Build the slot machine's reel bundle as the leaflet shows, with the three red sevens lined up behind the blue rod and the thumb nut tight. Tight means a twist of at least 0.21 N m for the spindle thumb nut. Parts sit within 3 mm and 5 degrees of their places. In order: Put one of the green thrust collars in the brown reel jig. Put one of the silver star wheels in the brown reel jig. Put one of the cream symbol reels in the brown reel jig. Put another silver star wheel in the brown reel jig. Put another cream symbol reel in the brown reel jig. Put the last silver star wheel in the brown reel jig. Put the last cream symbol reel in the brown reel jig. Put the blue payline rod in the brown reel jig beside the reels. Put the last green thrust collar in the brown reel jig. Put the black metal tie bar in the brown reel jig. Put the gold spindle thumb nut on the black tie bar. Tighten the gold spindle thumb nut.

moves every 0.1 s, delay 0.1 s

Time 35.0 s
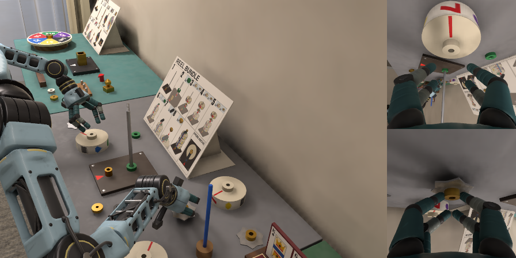C532 R505681432535574558415500553024t519481631i519522631m481509628r481491628e459624331 L420668513557574464554500584055t518535631i519464631m481465631r481535631e315605527

R494467509500501500500t500509497i500484495m500497499r500503499
R488460519500506500500t500511496i500481493m500494497r500506497e503512511
R483456527500511500500t500513495i500477491m500491496r500509496
R479452534500513500500t500515494i500476490m500491495r500509495
R478451537500513500500i500475490m500491496r500509496
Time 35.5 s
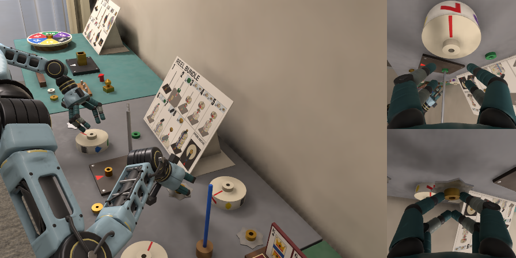C532 R499663443542574552422500563023t519482630i519521631m481506626r481494626e461629337 L420668513557574464554500584055t518535631i519464631m481465631r481535631e315605527

R477450537501513500500m500492496r500508496
R477450534501513500500t500514495e512533568
R478447529501512500500
R479444525500510500500
R479441520500509500500
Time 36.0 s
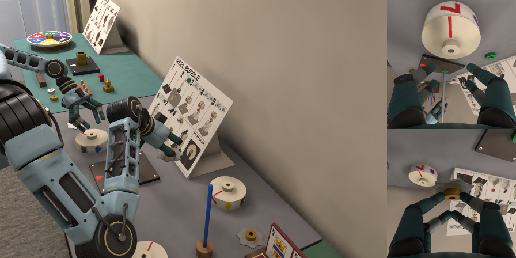C532 R491640456551574544435499576023t519482630i519521631m481506626r481494626e468641365 L420668513557574464554500584055t518535631i519464631m481465631r481535631e315605527

R479440518500508500500e520488572
R478445516500507500500e545451553
R479451514500507500500e561416534
R478460512500508500500e558398526
R471471517500509501500e538401534
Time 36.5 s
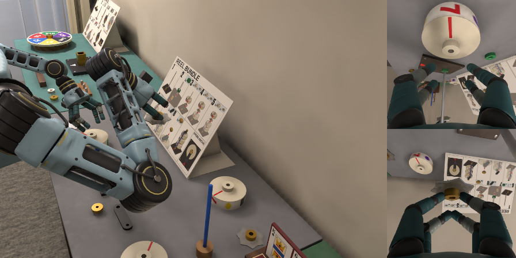C532 R482620464556573539443500582023t519482630i519521631m481506626r481494626e487619387 L420669513557574464554500584055t518535631i519464631m481465631r481535631e315605527

R462482523499508502500e516415545
R456493527499507502500t500513495i500477490m500493497r500507497e499433551
R456500527499505502500e489451549
R462503523500504502500e485467542
R471503517e486478531
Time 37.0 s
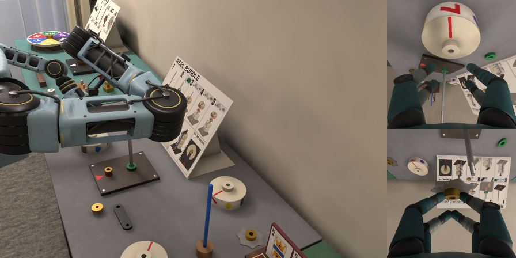C532 R466616475560573533452500588023t519482630i519521631m481506626r481494626e489591408 L420669513557574464554500584055t518535631i519464631m481465631r481535631e315605527

R481502511500501502500e490485519
R488501505
R494501502500500501500
hold
hold
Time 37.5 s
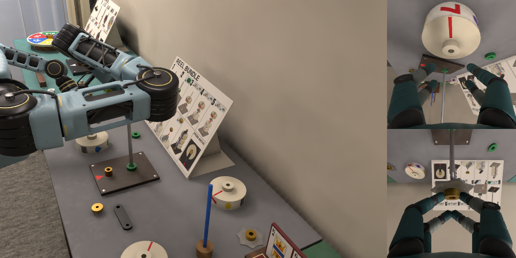C532 R460617479560574532453500588023t519482630i519521631m481506626r481494626e486587414 L420668513557574464554500584055t518535631i519464631m481465631r481535631e315605527

Rt500512496i500478491m500494497r500506497
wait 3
R500499498
R500499497
hold
hold
Rm500495497
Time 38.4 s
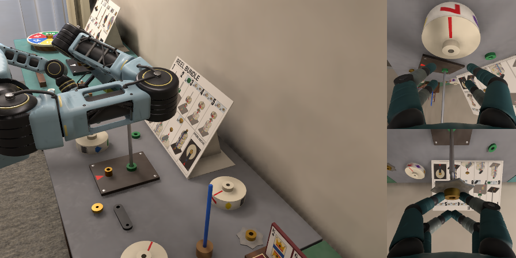C532 R460617479559574532453500588023t519482630i519520631m481506626r481494626e486587413 L420668513557574464554500584055t518535631i519464631m481465631r481535631e315605527

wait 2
R500501499501500499500e501493498
R500502498
R500504498502499497500e501491498
R499506498502498497500e501492498
R499509497502498497500e500491498
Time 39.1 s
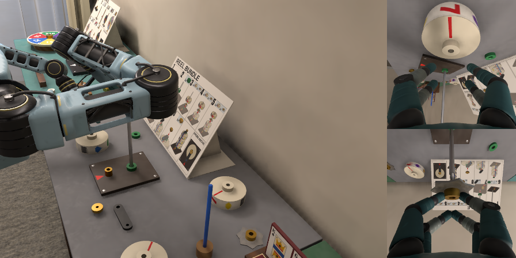C532 R461618479561572534452500588023t519482630i519520631m481506626r481494626e487585413 L420668513557574464554500584055t518535631i519464631m481465631r481535631e315605527

R498512497
R499512498e500495499
R500512499i501477490m500494497
R500511498e500493499
R500510497e500493499
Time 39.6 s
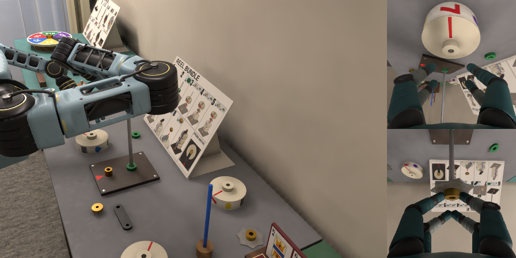C532 R460624479562570535451500587023t519481630i519520631m481506626r481494626e486583413 L420668513557574464554500584055t518535631i519464631m481465631r481535631e315605527

R500508497501500500500e498491500
R500506498
R499505498e499492500
R500504498
R500504498e497490501
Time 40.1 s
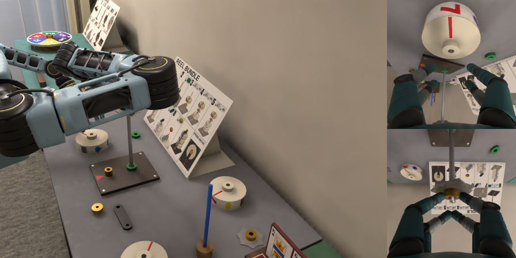C532 R460627479562570536451499587023t519481630i519520631m481506626r481494626e486579413 L420668513557574464554500584055t518535631i519464631m481465631r481535631e315605527

R500505498
hold
R500503498
hold
hold
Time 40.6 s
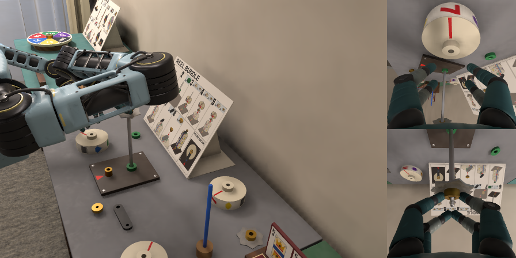C532 R460629479562570536451499587023t519481630i519520631m481506626r481494626e486578413 L420668513557574464554500584055t518535631i519464631m481465631r481535631e315605527

hold
R500501498
R500504498e499498501
R500507498
R500509498
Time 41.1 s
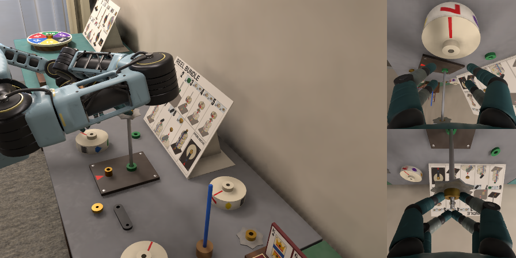C532 R460630479562570536451499587023t519481630i519520631m481506626r481494626e485578413 L420668513557574464554500584055t518535631i519464631m481465631r481535631e315605527

R500512498
R500516498
R500522498i501477490m500493497
R500527498i501477490
R499530498i501477490
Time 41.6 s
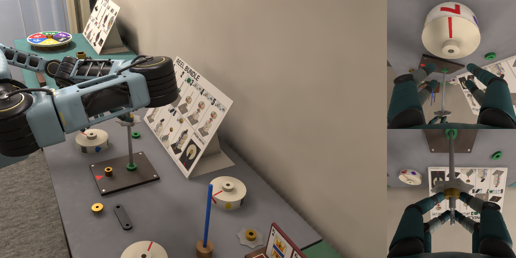C532 R460638479562570535451499587023t519481630i519520631m481506626r481494626e485582414 L420668513557574464554500584055t518535631i519464631m481465631r481535631e315605527

R499530499i501477490
R499530499i501477490
R499530499i501477490
R499530498i501478490m500494497
R499530498t500512496i501478490e496512506
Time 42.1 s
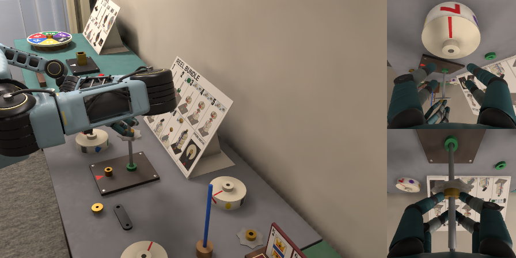C532 R460652479562570535451499587023t519481631i519520631m481506626r481494626e484589417 L420668513557574464554500584055t518535631i519464631m481465631r481535631e315605527

R499530498i502478491
R499530498i502478491
R499530498t500513496i502478491
R499530498i502478491
R500530498i502478491
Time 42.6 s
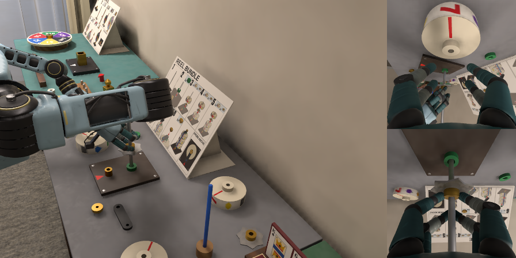C532 R460667479562570535451499587023t519481631i519520630m481506626r481494626e482595420 L420668513557574464554500584055t518535631i519464631m481465631r481535631e315606527

R500528498t500513496i502479491
R500525498i502479491
R500522498i502479491r500505497
R500517498i502480492m500495498
R500513498t499512496i502480492r500505498
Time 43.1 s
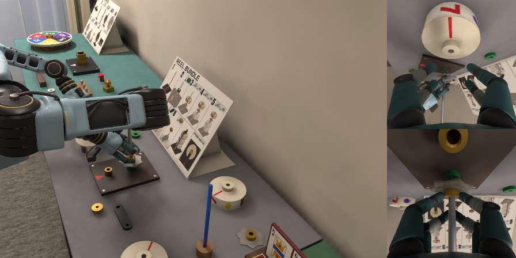C532 R460677479562570535451499587023t519481631i519520630m481506626r481494626e481602421 L420668513557574464554500584055t518535631i519464631m481465631r481535631e315606527

R500510498i502480492
R500508498i502480492
R500505498i502480492
R500503498i502480492r500505498
Ri502481492m500496498r500504498
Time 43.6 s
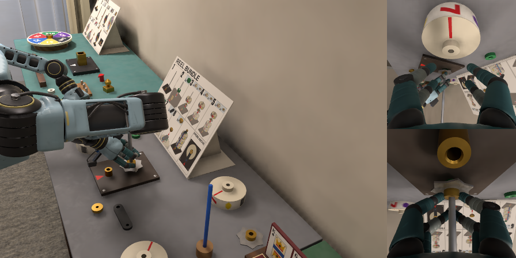C532 R460680479562570536451499587023t518481631i519520630m481506627r481494627e480604421 L420668513557574464554500584055t518535631i519464631m481465631r481535631e315606527

Ri502481492
R501500498i502481492
Ri502481493
Ri502481493
R500500499t501511496i501481492
Rt500506498i501490497m500498499r500502499
Rt499500500i500500499m500501500r500501500
Rt500498500i500502500m500502500r500498500
Rt500496500i500504500m500504500r500496500
Rt501489500i500510500m500514502r500484502
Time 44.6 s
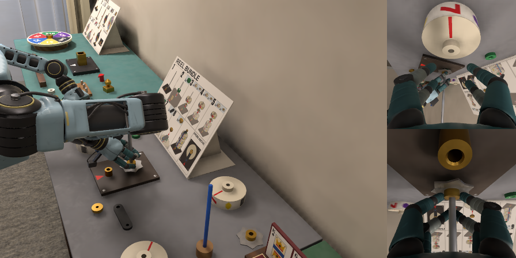C532 R460680479562570535451499587027t518479631i519522630m481508627r481493627e480604421 L420668513557574464554500584055t518535631i519464631m481465631r481535631e315606527

Rt501483500i500519500m500523504r500476504
Rt501488500i500513500m500522503r500478503
Rt500494500i500506500m500516502r500484502
Rm500509501r500491501
Rm500505501
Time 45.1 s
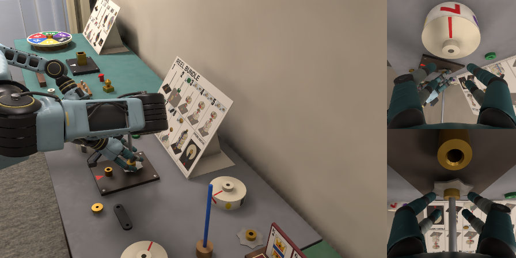C532 R460680479562570535451499587056t519464631i519537631m481531630r481469630e480604421 L420668513557574464554500584055t518535631i519464631m481465631r481535631e315606527

hold
hold
Rm500501500r500499500
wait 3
R498497497
R496494495e499495502
R491490493
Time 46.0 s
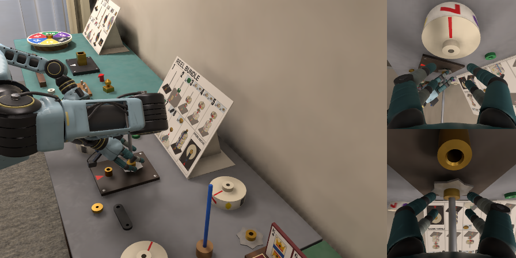C532 R460680479562570536451499587055t518464631i519536631m481535631r481465631e480604421 L420668513557574464554500584055t518535631i519464631m481465631r481535631e315606527

R487486491
R481480488
R477474485
R474467480
R476463475
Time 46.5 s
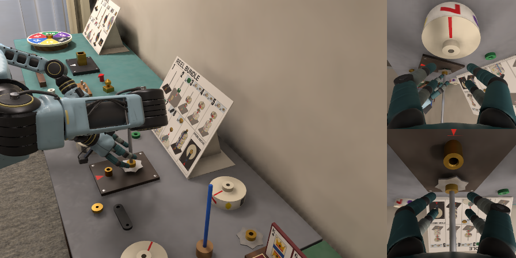C532 R452672474562570536451499587055t518464631i519536631m481535631r481465631e479601422 L420668513557574464554500584055t518535631i519464631m481465631r481535631e315605527

R495465469499500500500e511483490
R519471466499499501500
R539478466498499501500
R548484466498499502500
R551487468
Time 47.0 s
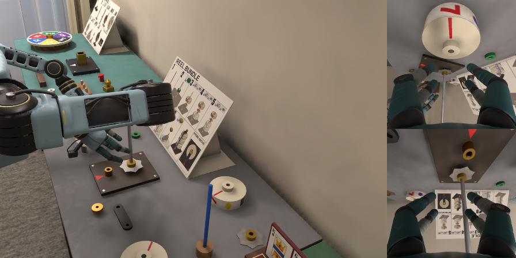C532 R456659462560572536449499586055t518464631i519536631m481535631r481465631e489592408 L420668513557574464554500584055t518535631i519464631m481465631r481535631e315605527

R552488470499500501500e523474429
R552491472498499501500
R553494475e509489421
R554498477499498501500e501506415
R556501479500497500500e493514417
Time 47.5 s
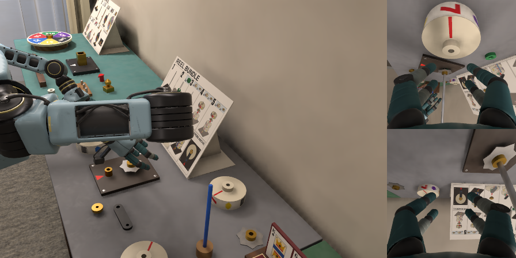C532 R478656449557574536448500585055t518464631i519536631m481535631r481465631e494585375 L420668513557574464554500584055t518535631i519464631m481465631r481535631e315605527

R558503480e487517425
R560504482500497499500
R560506486500497499500
R560508491501497499500
R559510499
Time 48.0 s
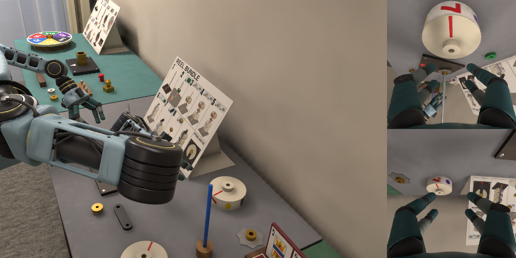C532 R503658441555574538444500583055t518464631i519536631m481535631r481465631e487590349 L420668513557574464554500584055t518535631i519464631m481465631r481535631e315606527

R558512507500499500500
R555514516
R552514523
R547514526e513497537
R541512525
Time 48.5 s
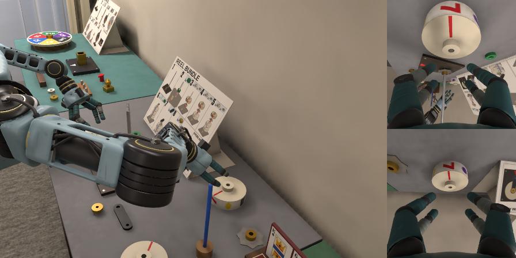C532 R531664446555574539443500582055t518464631i519536631m481535631r481465631e491590357 L420668513557574464554500584055t518535631i519464631m481465631r481535631e315606527

R530509520501500499500
R519506514
R509503508
hold
hold
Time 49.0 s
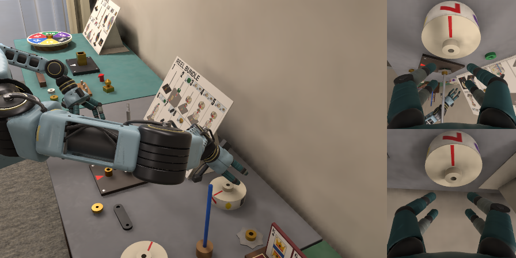C532 R540667452555574539442500582055t518464631i519536631m481535631r481465631e493590365 L420668513557574464554500584055t518535631i519464631m481465631r481535631e315605527

hold
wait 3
R498500500
hold
hold
hold
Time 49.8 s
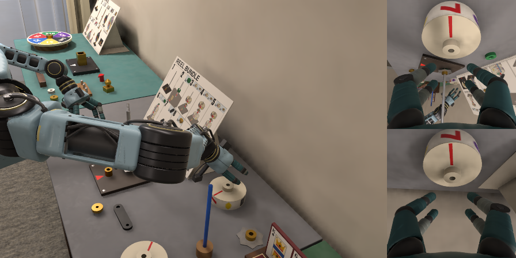C532 R539668452555574539443500582055t518464631i519536631m481535631r481465631e493591365 L420668513557574464554500584055t518535631i519464631m481465631r481535631e315605527

L500502499
L500506499
L499512499
L499515499
L499517498
L499517498
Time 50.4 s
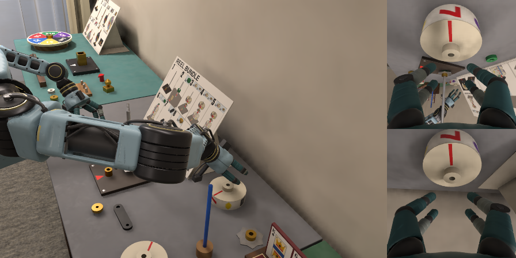C532 R539668452555574539443500582055t518464631i519536631m481535631r481465631e493591365 L420673513557574464554500584055t518535631i519464631m481465631r481535631e316607527

L500515498
L500512498
L499509499
L499506500
hold
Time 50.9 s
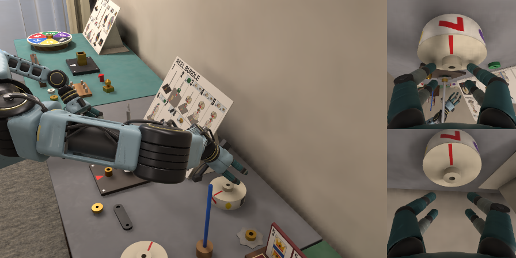C532 R539668452555574539443500582055t518464631i519536631m481535631r481465631e493591365 L420678512557574464554500584055t518535631i519464631m481465631r481535631e317610526

hold
hold
hold
Lt500488500i500512500m500512500r500488500
hold
Lt500488500m500512500r500488500
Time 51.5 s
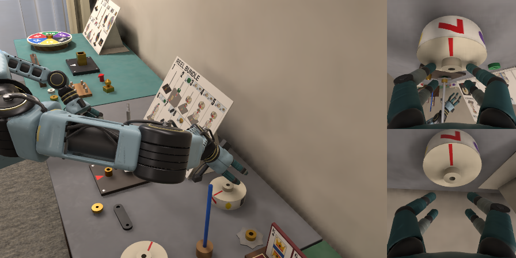C532 R539668452555574539443500582055t518464631i519536631m481535631r481465631e493591365 L420678512557574464553500584044t518528631i519468631m481472631r481528631e317610526

Li500512500m500505500r500494500
Lt501500500i500506500m500505500r500495500
Li500506500m500504500
Li500506500r500497500
Lt500494499i500509498m500507498r500493498
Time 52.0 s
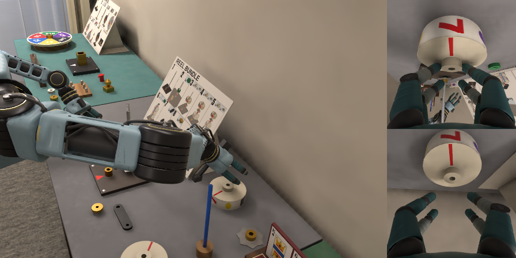C532 R539668452555574539443500582055t518464631i519536631m481535631r481465631e493591365 L420678512557574464554500584034t518525631i519475632m481480631r481521631e317610526

Lt500484495i500522492m500520492r500480492
Lt500476490i500534484m500530484r500469484
hold
Lt500479492i500530487m500513493r500486493
Lt500483494i500526489m500509496r500490495
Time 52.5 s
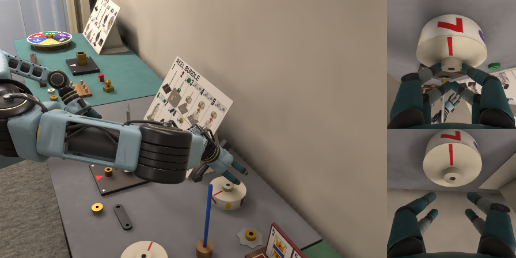C532 R540668452555574539443500582055t518464631i519536631m481535631r481465631e493591365 L420679512557574463554501584029t518522630i519477631m481494626r481505626e317610526

Lt500484495i500524491m500507497r500492497
Lt500486496i500522492m500505498r500494498
L498500499t500487496i500520493m500505498r500495498
L498498499t500487497i500519494m500504499r500496499
L499495500t500488497i500518494m500503499r500497499
L499491500i500517495m500502499r500498499
L500487499t500493498i500511497m500496501r500504501
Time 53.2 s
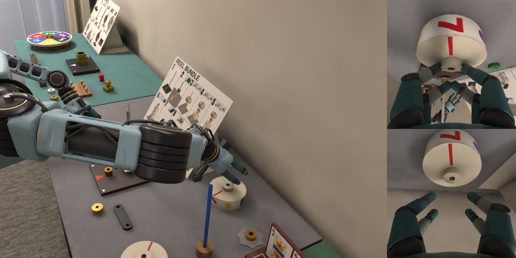C532 R539668452555574539443500582055t518464631i519536631m481535631r481465631e493591365 L420677512557574464554500584029t518522631i519477631m481493627r481506627e317609526

L500484499t500496500i500506499m500492503r500508503
L500480499
L500476499t500495499i500508498m500495502r500505502
L502468498i500509497m500499500r500501500
L504461496i500509498
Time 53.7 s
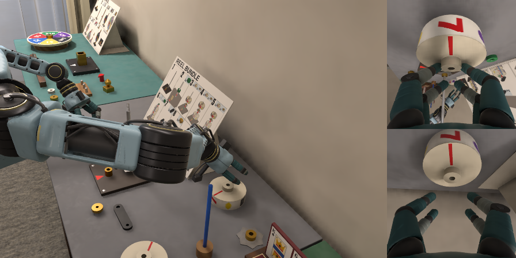C532 R539667452555574539443500582055t518464631i519536631m481535631r481465631e493591365 L421667512557574464553500585031t518523631i519476631m481486629r481513629e315606527

L507458495500496500500
L510457494500492500500t500493498i500511497m500503499r500498499
L511457493500487499500t500492498i500513497m500504499r500496499
L511456492500485499500i500514496
L511454492500485499500r500497499
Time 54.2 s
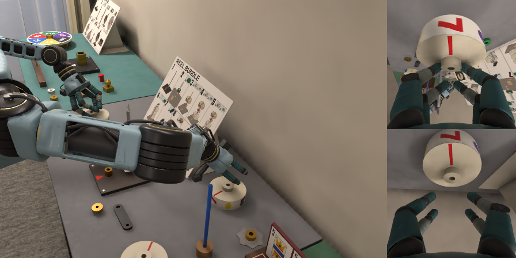C532 R539668452555574539443500582055t518464631i519536631m481535631r481465631e493591365 L425650510561574472542500591030t518522631i519476631m481490628r481510628e314601527

L512451491499485500500i500512497m500501500r500499500
L513448491499485500500t500493498i500510497m500499500r500502500
L513447491500484500500t500494499i500509498m500497501r500503501
L513448491500484499500t500495499i500508498m500496501r500504501
L514450489500484499500
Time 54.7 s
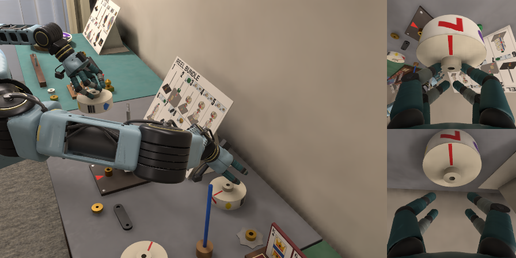C532 R539668452555574539443500582055t518464631i519536631m481535631r481465631e493591365 L431626506566574488517500598030t518523631i519476631m481488629r481512629e319600530

L515454487500484499500e539500514
L517458485500484500500t500494498i500509498r500500501
L520463483500484500500t500493498i500511497m500502500r500498500
L523468480500484500500i500512497m500503499r500497499
L527476477500484499500
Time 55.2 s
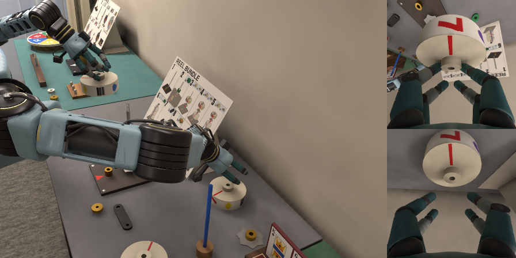C532 R539668452555574539443500582055t518464631i519536631m481535631r481465631e493590365 L438611501567574503496500600030t518522631i519476631m481488629r481512629e340599535

L531484473500484499500i500511497
L535494470500484499500i500510497m500499500r500501500
L536501467500484499500t500494498
L534505468500485500500i499509498
L531506470500486500500
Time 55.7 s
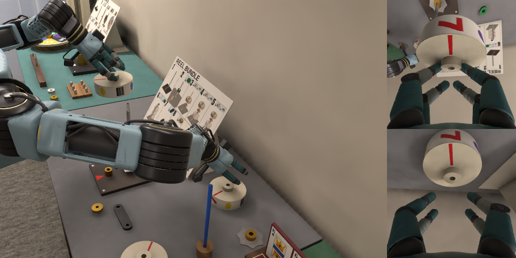C532 R540668452555574539443500582055t518464631i519536631m481535631r481465631e493590365 L453608488565574519472500596030t518522631i519476631m481488628r481511629e371597531

L525506475500488499500t500493498i499513496m500502499r500498499
L519504480500491499500t500491498i499516496m500504499r500496499
L512503487500494499500i499516495m500505498r500495498
L506501492500496500500m500504499
Li499514496m500501500r500499500
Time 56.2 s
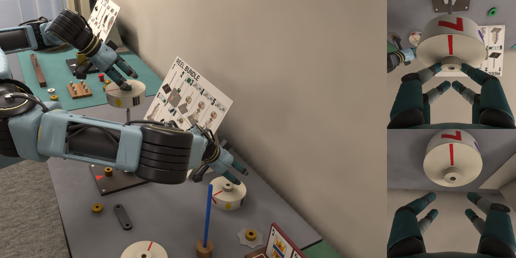C532 R540668452555574539443500582055t518464631i519536631m481535631r481465631e493590365 L461610480561574528459500591029t518522631i519477631m481492627r481507627e386595523

Lt500493498i499511497m500498501r500502501
L499499500t500494498i499510497m500496501r500504501
Lt500495499i499508498m500495502r500504502
Li499508498r500504502
Lt500494498i499510497m500499500r500501500
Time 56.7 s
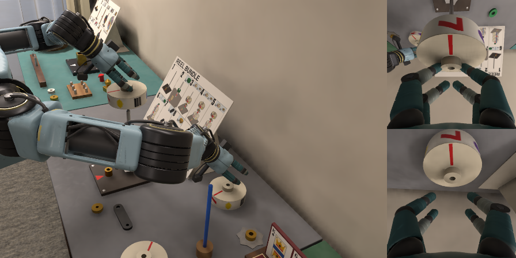C532 R540668452555574539443499582055t518464631i519536631m481535631r481465631e493590365 L462610480561574528459500591030t518523631i519476631m481488629r481511629e386595523

L498501500t500493498i499512497m500501499r500499499
L498503499499499500500i499511497
L498505499t500492498i499512496m500502499r500498499
L499507499499499501500t500491498i499514496m500503499r500497499
L499509499i499515495m500504499r500496499
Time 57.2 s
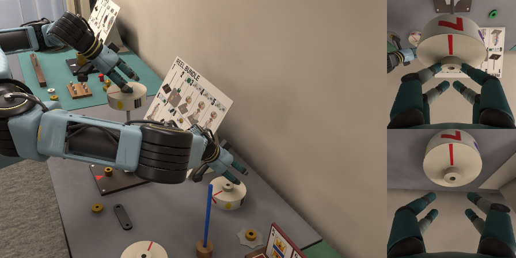C532 R540668452555574539443499582055t518464631i519536631m481535631r481465631e493590365 L462612480561574528458500591030t518522631i519476631m481490628r481510628e386596523

L498510499r500497499e499502500
L498511500i499513496m500501500r500499500
L497511501t500493498i499511497m500498501r500502501
L498510501t500494498i499509497m500496501r500504501
L498510501500499500500i499508498m500495502r500505502
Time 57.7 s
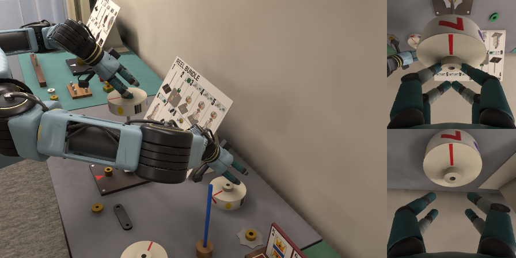C532 R540668452555574539443499582055t518464631i519536631m481535631r481465631e493590365 L462617480560575528457500590030t518522631i519476631m481490628r481510628e385597523

L498508500t500495499i499507499
L498507500t500494498i499511497m500499500r500501500
L498506500t500492498i499514496m500503499r500497499
L498505500i499514496
L498504500i499514496
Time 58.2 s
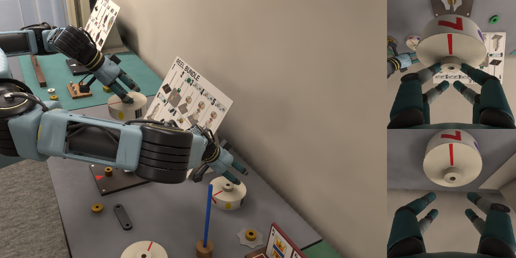C532 R540668452555574539443499582055t518464631i519536631m481535631r481465631e493590365 L462620480560575529457500590030t518522631i519476631m481489628r481510628e385599523

L498504500i499513496
L498504499t500493498i499512497
L498503499i499511497m500499500r500501500
Lt500494499i499510498m500498501
Li499510498r500502501
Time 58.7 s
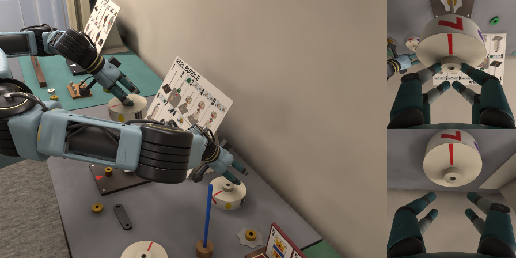C532 R540668452555574539443499582055t518464631i519536631m481535631r481465631e493590365 L462622480560575529457500590030t518522631i519476631m481490628r481510628e385600523

Li499510498
Li499510497
Lt500495499i499509498m500498501r500502501
Lt500496499i499507498m500497501r500503501
L499500500t500497499i499505499m500495501r500504501
Li499505499r500504501
L499502500500500499500i499505499
L498503500501500499500t500494498i499510497m500502499r500499499
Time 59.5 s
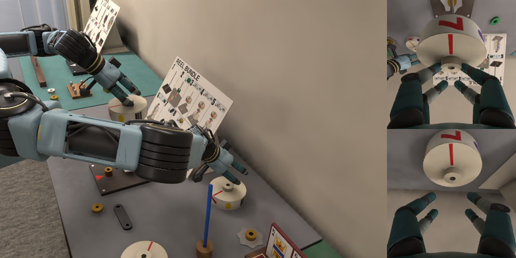C532 R540668452555574539443499582055t518464631i519536631m481535631r481465631e493590365 L462622480560575529457500590031t518523631i519476632m481485630r481514630e385600523

L498505500t500492498i499514496m500507498r500494498
L498506500501500499500t500491497i499516495m500509497r500492497
L499506500t500490497i499516495m500508497r500492497
L499506501501500499500t500491497i499514495m500504498r500496498
L498507500t500492498i499513496m500499500r500499500
